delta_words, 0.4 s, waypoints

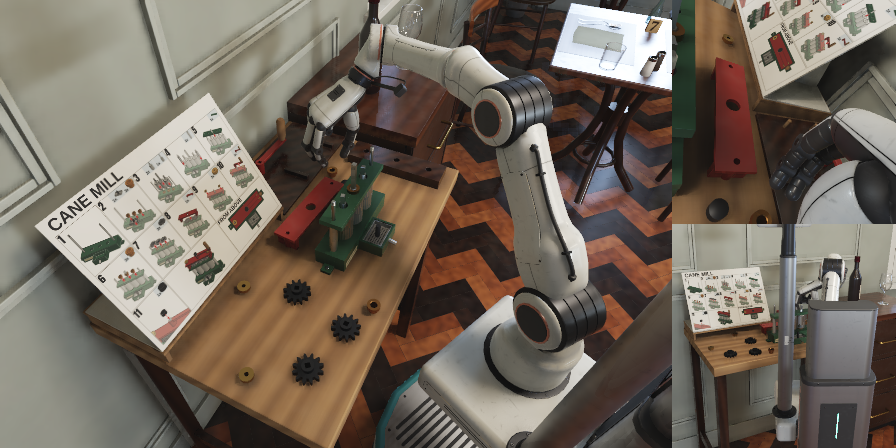R -5 720 927, -2 100 -1, -89 -2 -45, 40, tips 21 36 176, 34 97 178, 9 97 178, -14 58 93, -30 55 84. Camera 792, 0 73 69, 100 0 0

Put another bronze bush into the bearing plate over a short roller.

R down 48 away 5 ccw 2 close 1t500500500i500500500r500500500l500500500
